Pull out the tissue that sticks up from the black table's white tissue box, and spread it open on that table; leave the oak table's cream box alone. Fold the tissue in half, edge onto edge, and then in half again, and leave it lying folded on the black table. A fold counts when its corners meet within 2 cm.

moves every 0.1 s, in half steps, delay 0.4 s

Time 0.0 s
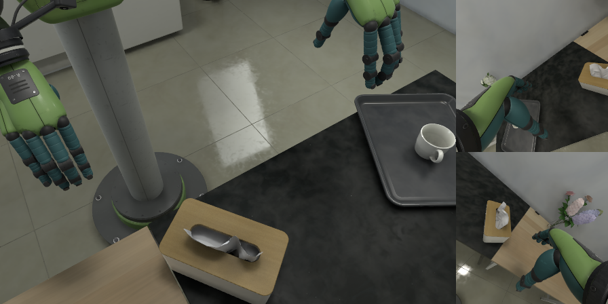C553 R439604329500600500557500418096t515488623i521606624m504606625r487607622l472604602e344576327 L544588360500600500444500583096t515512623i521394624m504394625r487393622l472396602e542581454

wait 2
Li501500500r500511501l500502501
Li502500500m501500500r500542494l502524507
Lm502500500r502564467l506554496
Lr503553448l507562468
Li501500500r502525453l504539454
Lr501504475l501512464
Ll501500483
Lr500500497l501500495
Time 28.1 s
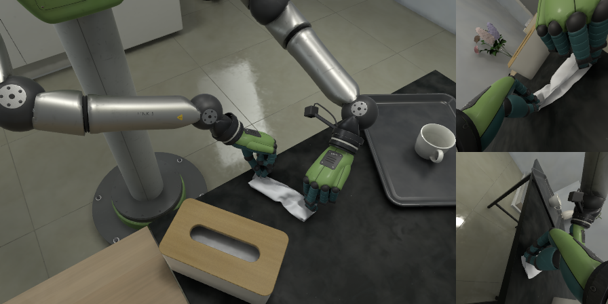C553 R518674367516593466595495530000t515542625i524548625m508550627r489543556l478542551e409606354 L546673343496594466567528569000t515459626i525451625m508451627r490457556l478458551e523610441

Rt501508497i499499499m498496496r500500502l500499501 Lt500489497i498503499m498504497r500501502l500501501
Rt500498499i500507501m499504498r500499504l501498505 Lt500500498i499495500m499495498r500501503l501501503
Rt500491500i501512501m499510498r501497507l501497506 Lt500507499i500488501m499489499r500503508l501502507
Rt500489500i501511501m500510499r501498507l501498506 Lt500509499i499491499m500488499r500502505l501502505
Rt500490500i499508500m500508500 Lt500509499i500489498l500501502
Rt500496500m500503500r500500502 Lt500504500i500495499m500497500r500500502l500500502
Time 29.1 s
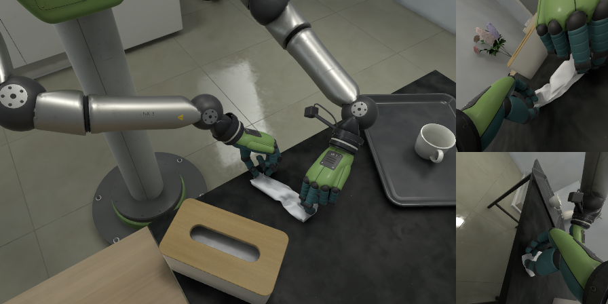C553 R518674367516593466595495530014t515532624i524560626m506562625r490540564l479539558e409606354 L546673343497594466567527569014t515468624i523440625m506438625r490460562l479461556e523610440

Ll500500501
hold
R500498503 L501500501
R500486511 L510498510
R498472520e500490492 L520496519500498500500
R485454527e493486482 L519488521504490501500
R471440530 L513480515510480501500
R461430521 L510472510513474498500
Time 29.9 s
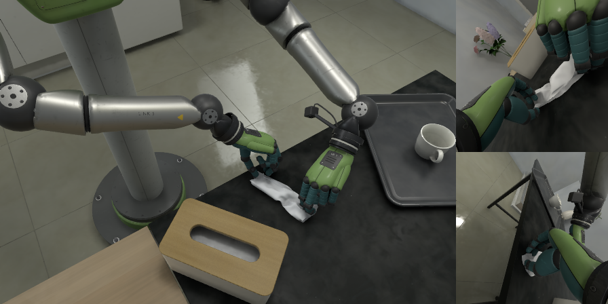C553 R518674367516593466595495530015t515532624i523561625m506562625r490540566l478539560e409606354 L546673343497594466567527569015t515468625i524438625m506438625r490460566l479461560e523610440

R453426505 L507468507514468500500e526486548
R443426487 L500468506514466500500
R437424470 L494468506513466501500
R431430459503504503500 L483476503514466503500
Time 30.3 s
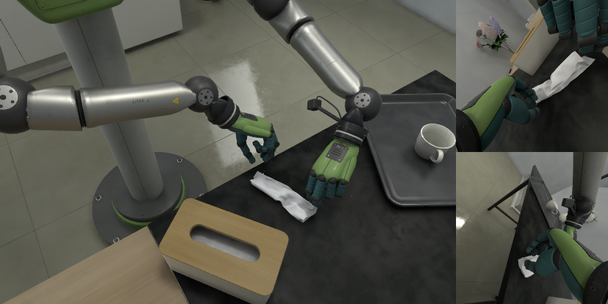C553 R515665372516593466595494530015t515532624i523561626m506562625r490540566l478539560e407604351 L550671347499595469561525575015t515468625i524438625m506438625r490460566l479461560e525610446

R431436453507508501500e433462452 L472486503516468501500
R430444443513512501500e424464458 L463490504514466500500
R430452438518518501500e417470465 L459492505516466501500
R434460442518518501500 L462496505514466503500
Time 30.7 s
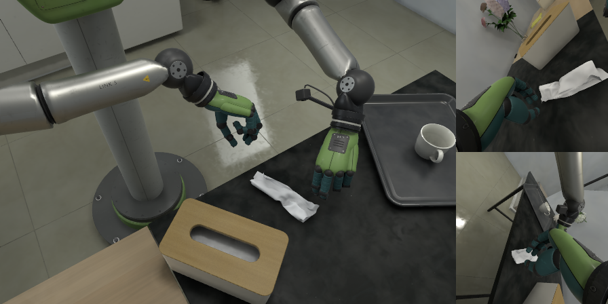C553 R503648370516593466595494530015t515532624i523561626m506562625r490540566l478539560e397598341 L550664348505598480540516590015t515468625i524438625m506438625r490460566l479461560e531606456

R444468449516516501500 L468496502510466501500
R461476463511512503500 L476500499504464504500
R475484474506508503500 L486500497500462503500
R484488479503506503500 L489502497499462504500
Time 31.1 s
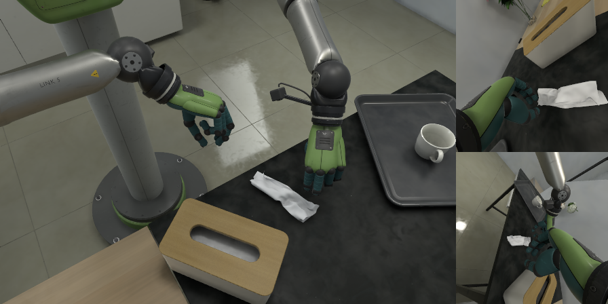C553 R488636359513595473598492520015t515532624i523561626m506562625r490540566l478539560e380591331 L543661350508599494516505599015t515468625i524438625m506439625r490460566l479461560e533604459

R487492482501506504500 L487504499499464504500
R490492482501506504500 L489504497499464504500
R490492485501506504500 L489504497500464503500
R490492485501506504500 L489502497499464501500
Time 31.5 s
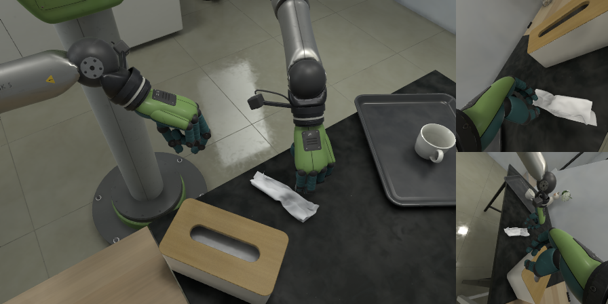C553 R478630351510597480599492510015t515532624i523561626m506562625r490540566l478539560e369588329 L538661350507600500489501599015t515468625i524438625m506439625r490460566l479461560e531607459

R490492482501504504500 L490502499497464503500
R490490482501504504500 L490504499499464504500
R488490483501506504500 L489504497500464503500
R488492483501506504500 L487504499500466503500
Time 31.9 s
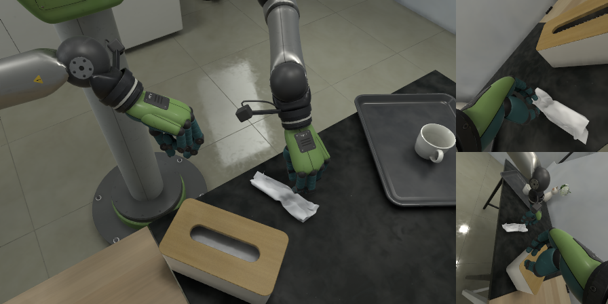C553 R475628347507598481600494506015t515532624i523561626m506562625r490540566l478539560e367586328 L535662350504600501462501592015t515468625i524438625m506439625r490460566l479461560e527612458

R490494485500506506500 L490502499500470503500e484512482
R494496492 L496500499499480501500e493504487
hold
hold
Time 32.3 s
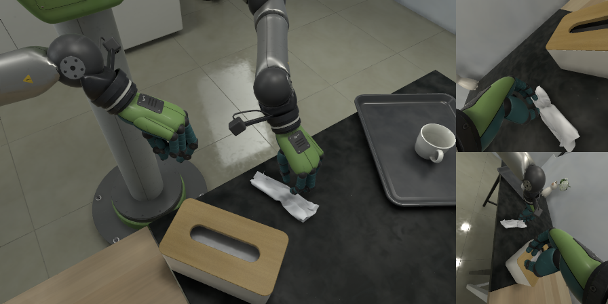C553 R473626343503598482600497502015t515532624i523561626m506562625r490540566l478539560e365584327 L532662350501600500438500578015t515468625i524438625m506439625r490460566l479461560e522617455

L493504519494498492500t500503500i500497500m500497500
L488508536487496485500t500508500i500492500m500491500
L487510543486494483500t500514500i500487500m500486500
L488510536487494485500t500517500i500483500m500483500
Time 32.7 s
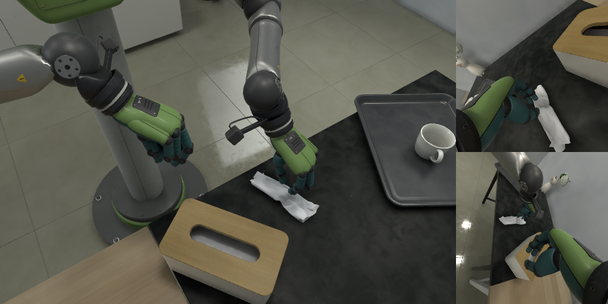C553 R471626341500598482600500499015t515532624i523561626m506562625r490540566l478539560e365582327 L531663350500600500426500568015t515468625i524438625m506439625r490460566l479461560e520618453

L489512526493496490500t500514500i500487500m500487500
L490514516i500492500
L492514509
L492514509
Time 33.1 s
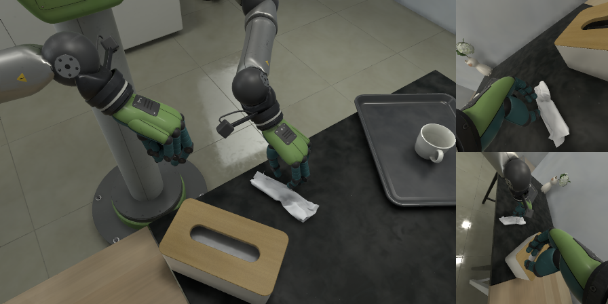C553 R471625341500598482600500499015t515532624i523561626m506562625r490540566l478539560e365582327 L530664355509599492425512565029t515475625i524431625m506431625r490460566l479461560e519621461

L494510506
hold
hold
hold
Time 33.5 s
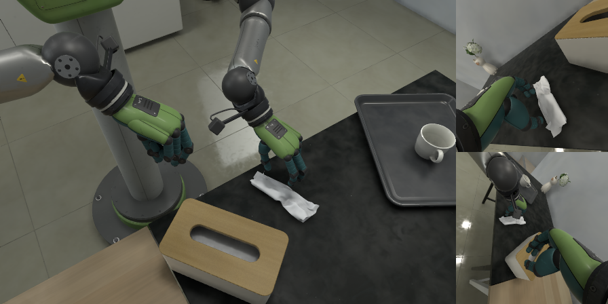C553 R471626341500598482600500499015t515532624i523561626m506562625r490540566l478539560e365582327 L528666359513599489424517563055t515488625i524418625m506418625r490460566l479461560e517623466

L501502501
L500506503
L500508503
L499510504
L497510503
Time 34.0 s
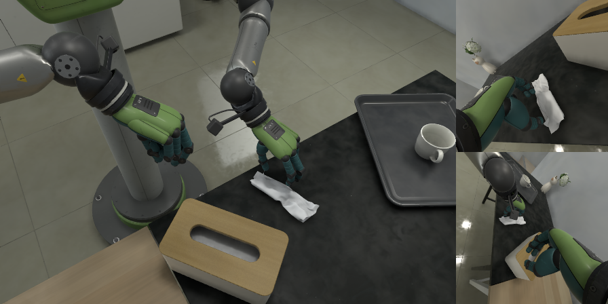C553 R471626341500598482600500499015t515532624i523561626m506562625r490540566l478539560e365582327 L527668360513599489424517563056t515489625i524418625m506418625r490460566l479461560e517623466

L496510501
L494510500
L493510502
L493508502
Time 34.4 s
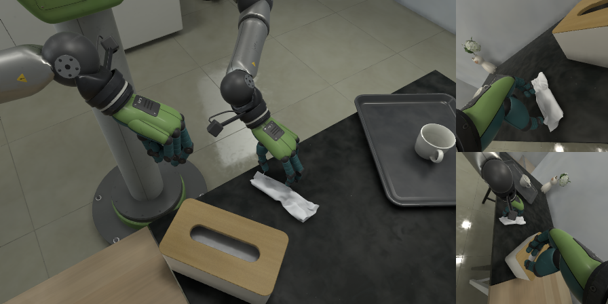C553 R471626341500598482600500499015t515532624i523561626m506562625r490540566l478539560e365582327 L527670361513599489424517563056t515489625i524418625m506418625r490460566l479461560e516624467

L496508501
L497508500
L496510501
L496510501
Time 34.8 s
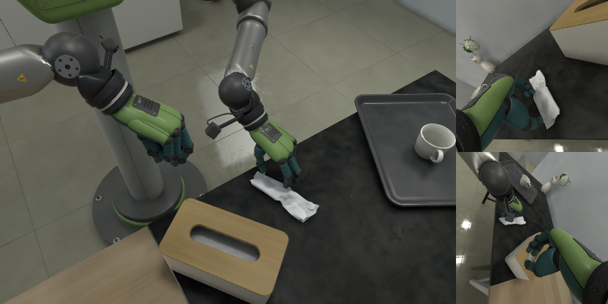C553 R471626341500598482600500499015t515532624i523561626m506562625r490540566l478539560e365582327 L526672361513599489424517563056t515489625i524418625m506418625r490460566l479461560e515624467

L497510500
L499512499
L500500500
Lt502500500
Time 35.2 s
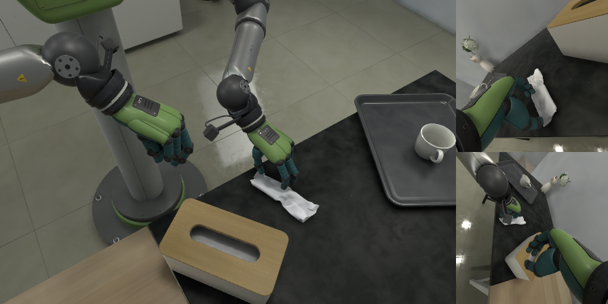C553 R471626341500598482600500499015t515532624i523561626m506562625r490540566l478539560e365582327 L525674361513599489424517563056t515489625i524418625m506418625r490460566l479461560e514625468

hold
hold
hold
hold
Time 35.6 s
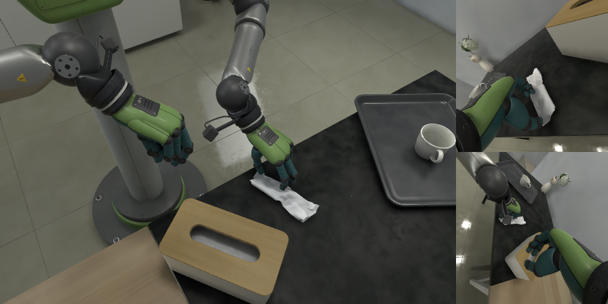C553 R471626341500598482600500499015t515532624i523561626m506562625r490540566l478539560e365582327 L524674361513599489424516563056t514489624i524418625m506418625r490460566l479461560e514625467

L503480500t500504500i500496500m500496500
L506462497
L519464483503496503500
L533480468506490508500t500501500
L542490460507488513500
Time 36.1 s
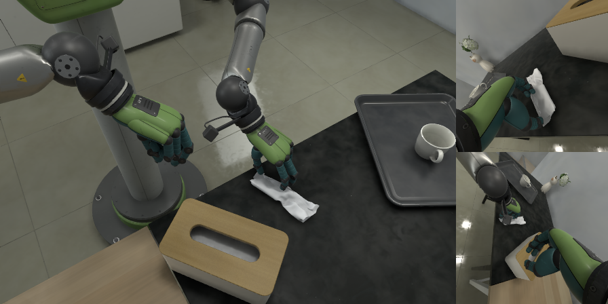C553 R471626341500598482600500499015t515532624i523561626m506562625r490540566l478539560e365582327 L524674361513599489424517563056t515489624i524418625m506418625r490460566l479461560e514625467

L544496457509486514500
L546500458510486513500
L539502462509488511500
L524508476504492507500e501488462
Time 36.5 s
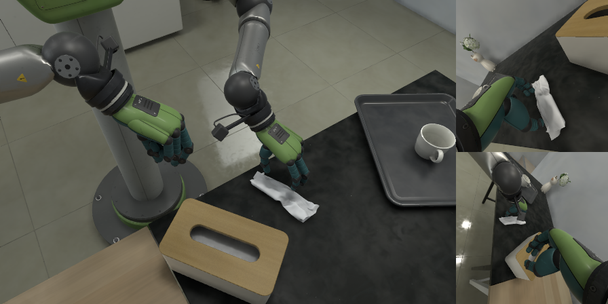C553 R471626341500598482600500499015t515532624i523561626m506562625r490540566l478539560e365582327 L530667357509599493421512560063t515492624i524414625m506414625r490460566l479461560e516624463

L512516487
L506520494
L500520497
L499514499
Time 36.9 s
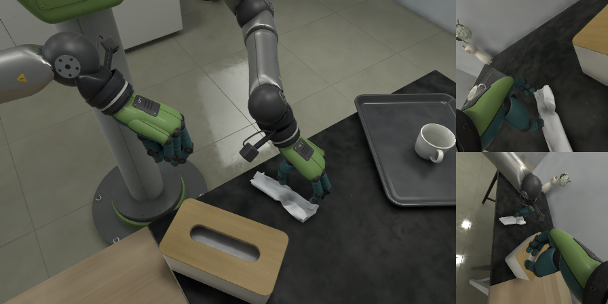C553 R471626341500598482600500499015t515532624i523561626m506562625r490540566l478539560e365582327 L538667348500600500415500552063t515492624i524414625m506414625r490460566l479461560e515621449

hold
hold
hold
L500502500
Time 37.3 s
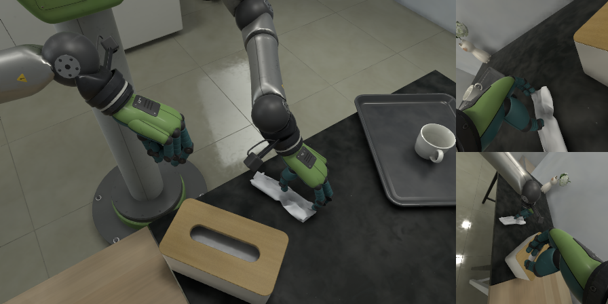C553 R471626341500598482600500499015t515532624i523561626m506562625r490540566l478539560e365582327 L539672347500600500415500552063t515492624i524414625m506414625r490460566l479461560e515621446

L499506499
L497508497
L497508497
L497508497
L496508496
L496506496
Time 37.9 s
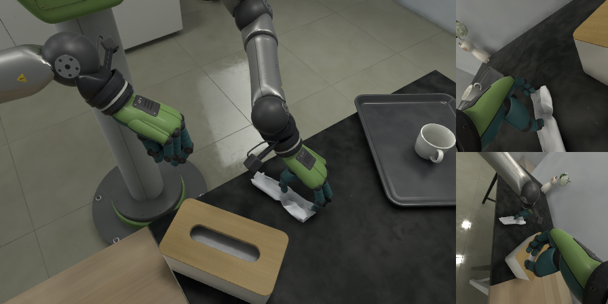C553 R471626341500598482600500499015t515532624i523561626m506562625r490540566l478539560e365582327 L539673347500600500415500552063t515492624i524414625m506414625r490460566l479461560e514621446

L497506497
L499508496
L499510499
L500500500
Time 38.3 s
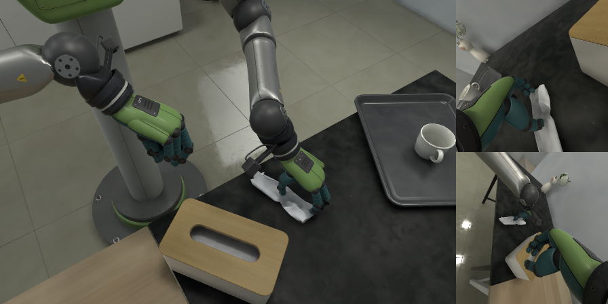C553 R471626341500598482600500499015t515532624i523561626m506562625r490540566l478539560e365582327 L538674346500600500415500552063t515492624i524414625m506414625r490460566l479461560e513622446

hold
hold
hold
hold
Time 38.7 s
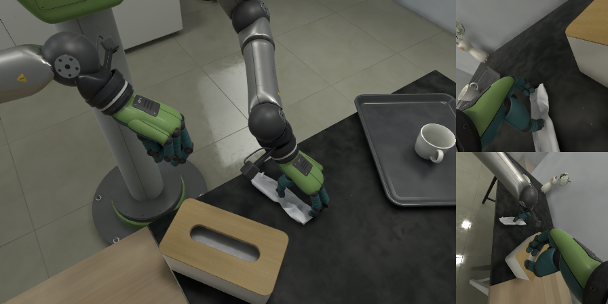C553 R471626341500598482600500499015t515532624i523561626m506562625r490540566l478539560e365582327 L538675345500600500415500552064t514493624i524414625m506414625r490460566l479461560e513622445

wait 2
L494502506500504500500
L490502516500508500500
L486502523500512500500
L486504526500514500500
L485504524500514500500m500501500
L486504526500512500500
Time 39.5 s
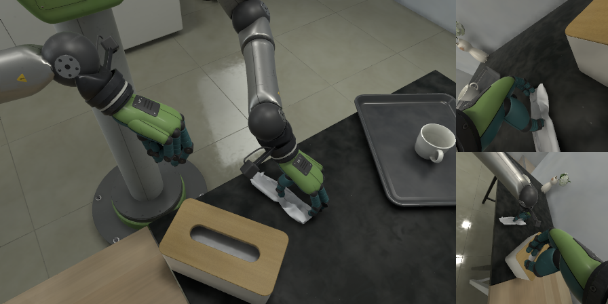C553 R471626341500598482600500499015t515532624i523561626m506562625r490540566l478539560e365582327 L537675346500600500415500553064t515492624i524414625m506414625r490460566l479461560e513622446

L486504526500512500500
L486506523500514500500t500501500
L489506517500510500500
Lt500502500
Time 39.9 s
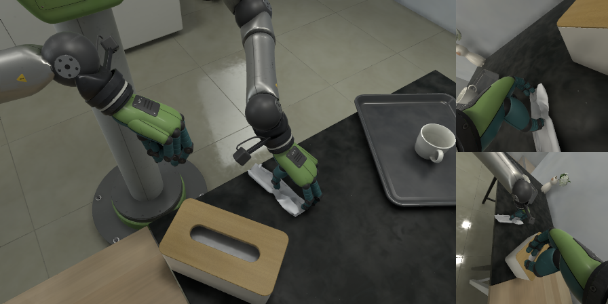C553 R471626341500598482600500499015t515532624i523561626m506562625r490540566l478539560e365582327 L534675351500600499421501561063t515492624i524414625m506414625r490460566l479461560e515623453

hold
hold
L500482500t500498500i500504500m500503500
L499464504t500496500i500502500m500502500
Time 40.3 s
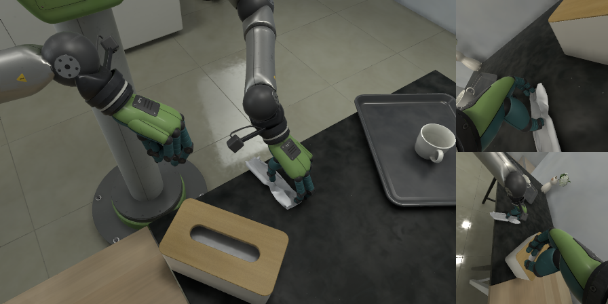C553 R471626341500598482600500499015t515532624i523561626m506562625r490540566l478539560e365583327 L532675355500600499426501568062t515491624i524414625m506414625r490460566l479461560e516623459

L493458510499502496500t500490500i500504500m500504500r500500498l500499498
L485464519494502492500t500487499i500506500m500506499r500500497l501500497
L471472533486504486500t500501500i500501500m500501500r500500501l501500500
L460480547478506479500l500500501
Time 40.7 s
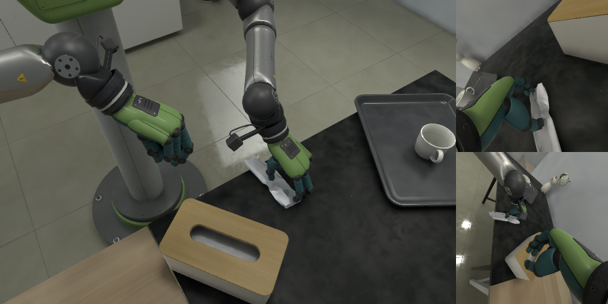C553 R471626341500598482600500499015t515532624i523561626m506562625r490540566l478539560e365582327 L531674356500600500427500568062t515492624i524415625m506415625r490460566l479461560e517622459

L452486556476508476500l500500502
L446488559474508475500e485504585
L446488559475508474500
L450492558475508474500
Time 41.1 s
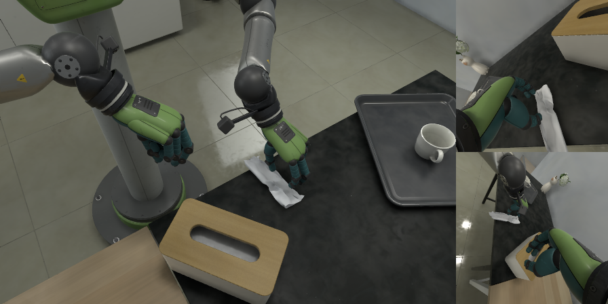C553 R471626341500598482600500499015t515532624i523561626m506562625r490540566l478539560e365582327 L528666360506600494428509569046t515481624i524420625m506420625r490460564l479461558e518622466

L457502550474508475500
L463516545473506476500
L470526537471506478500e466504550
L474532533473506476500e468504539
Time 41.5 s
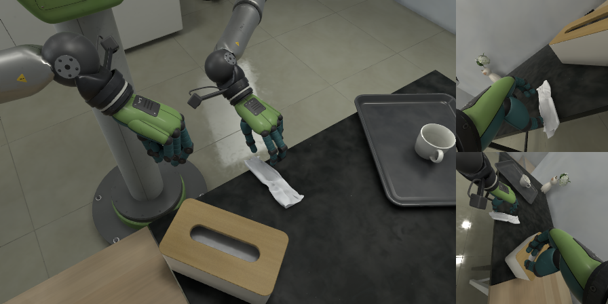C553 R471626341500598482600500499015t515532624i523561626m506562625r490540566l478539560e365583327 L518663372524594475436535569056t515488624i524418625m506418625r490460566l479461560e514623485

L477534530473506476500e469508529
L476532527473506476500
L482528522477506481500
L485524519484504488500
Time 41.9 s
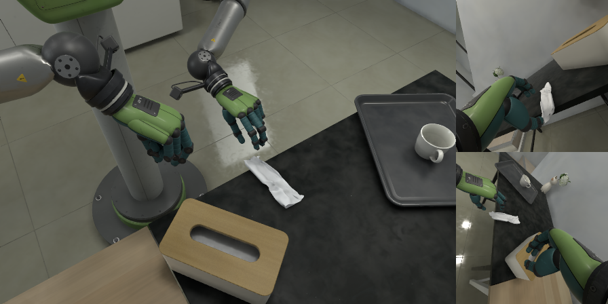C553 R471626341500598482600500499015t515532624i523561626m506562625r490540566l478539560e365583327 L510664381538581455448559562056t515488624i524418625m506418625r490460566l479461560e507624499

L489522514490502493500
L492520511494502494500
L497510506497500497500
L499504501
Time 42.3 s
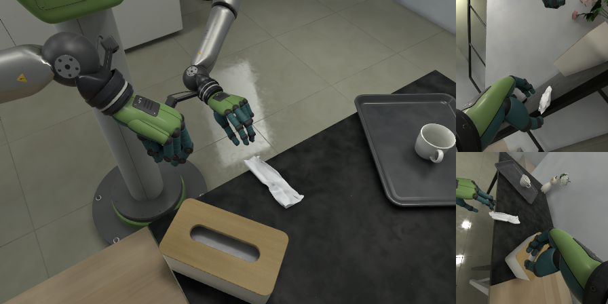C553 R471626341500598482600500499015t515532624i523561626m506562625r490540566l478539560e365583327 L506670387548563439462578550056t515488624i524418625m506418625r490460566l479461560e501626503

hold
L500500500
L501500499
L510508487500498500500
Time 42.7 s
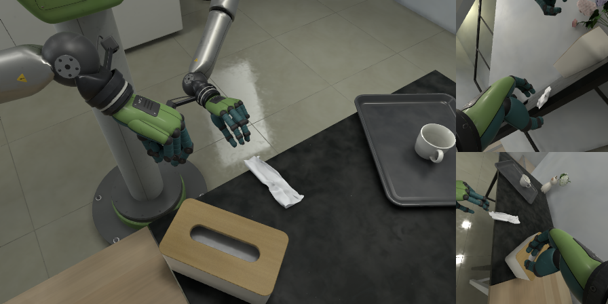C553 R471626341500598482600500499015t515532624i523561626m506562625r490540566l478539560e365582327 L504674389550558435465582546056t515488624i524418625m506418625r490460566l479461560e499627503

L518514476
L521514473500496500500
L524512473
L521510473
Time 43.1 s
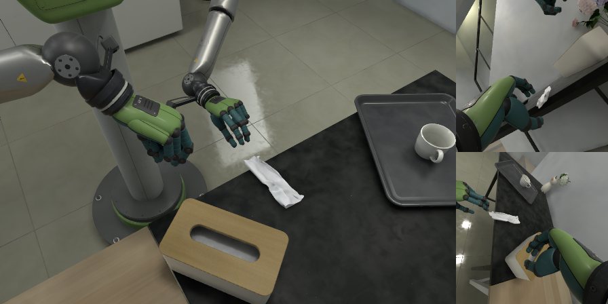C553 R471626341500598482600500499015t515532624i523561626m506562625r490540566l478539560e365582327 L505674389550558435465582546056t515488624i524418625m506418625r490460566l479461560e499627503

L519504474
L519500477
L519498477
L515494481
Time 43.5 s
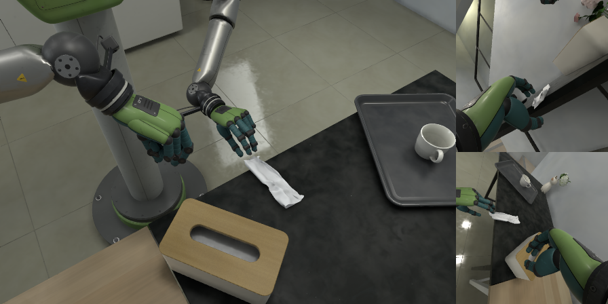C553 R471626341500598482600500499015t515532624i523561626m506562625r490540566l478539560e365582327 L509677382551557436464582545056t515488624i524418625m506418625r490460566l479461560e498630498

L511490486
hold
hold
L500500500
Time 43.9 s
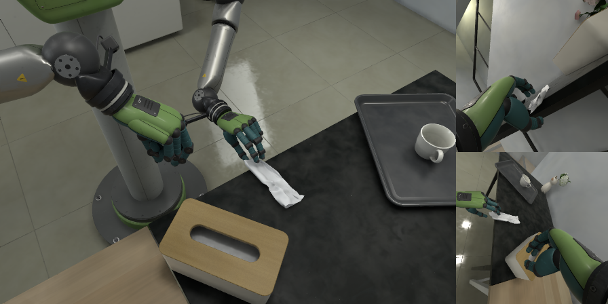C553 R471626341500598482600500499015t515532624i523561626m506562625r490540566l478539560e365582327 L513677377551558436464582545056t515488624i524418625m506418625r490460566l479461560e499631493

hold
Lt500496500i500503500m500503500
Lt500494500i500505500m500505500
Li500505500m500505500
Lt500495500i500505500m500505500
Lt500496500i500505500m500505500
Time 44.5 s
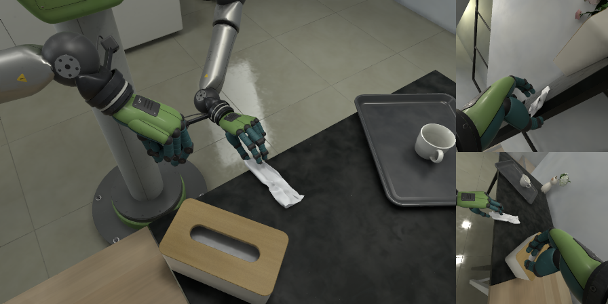C553 R471626341500598482600500499015t515532624i523561626m506562625r490540566l478539560e365582327 L515676376551558436464582545056t515488624i524418625m506418625r490460566l479461560e500631492

Li500505500m500505500
Lt500496500i500505500m500505500
Lt500496500i500505500m500505500
Lt500496500i500505500m500505500
